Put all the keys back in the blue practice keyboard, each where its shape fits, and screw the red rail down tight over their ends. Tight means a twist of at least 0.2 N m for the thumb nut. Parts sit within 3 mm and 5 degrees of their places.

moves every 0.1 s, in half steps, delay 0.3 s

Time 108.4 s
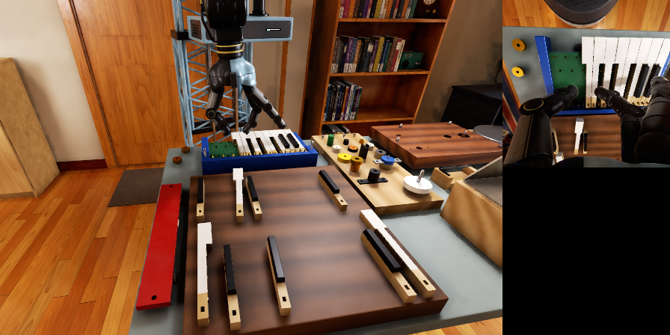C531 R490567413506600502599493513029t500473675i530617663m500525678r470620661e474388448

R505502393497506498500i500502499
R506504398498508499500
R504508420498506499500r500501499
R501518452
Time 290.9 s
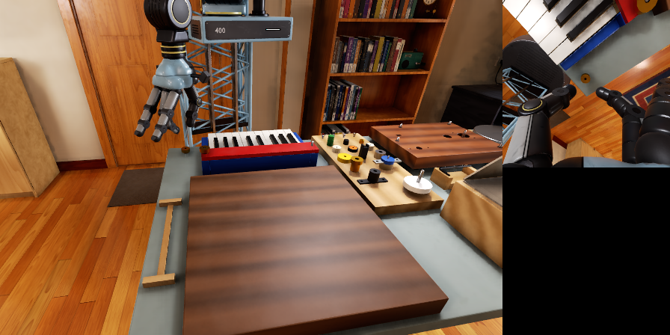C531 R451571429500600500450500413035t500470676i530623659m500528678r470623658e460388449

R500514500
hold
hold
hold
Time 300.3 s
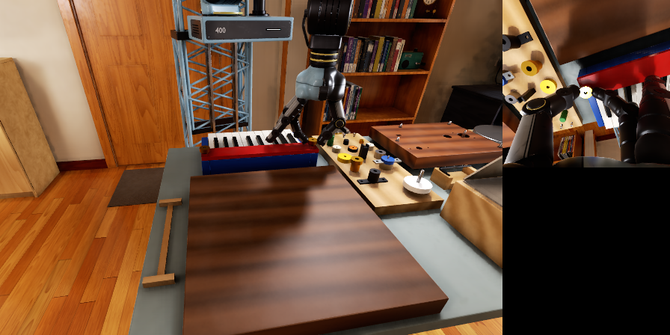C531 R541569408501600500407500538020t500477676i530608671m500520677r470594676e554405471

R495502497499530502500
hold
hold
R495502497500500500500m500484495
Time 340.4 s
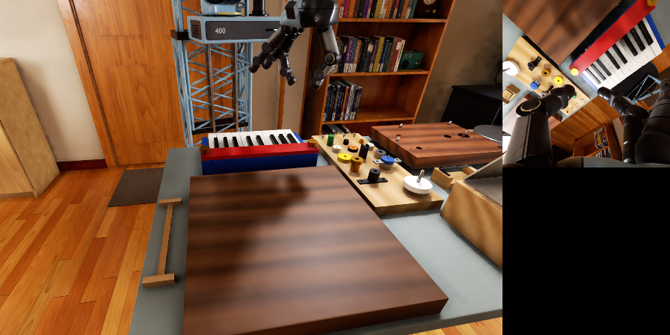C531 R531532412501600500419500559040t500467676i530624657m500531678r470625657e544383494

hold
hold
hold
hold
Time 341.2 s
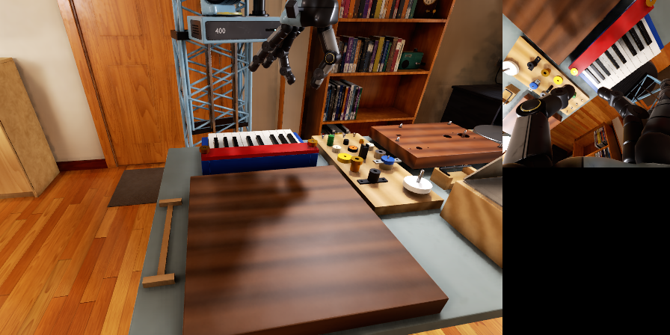C531 R531532412500600500419500559040t500467676i530624657m500531678r470625657e544383493

done
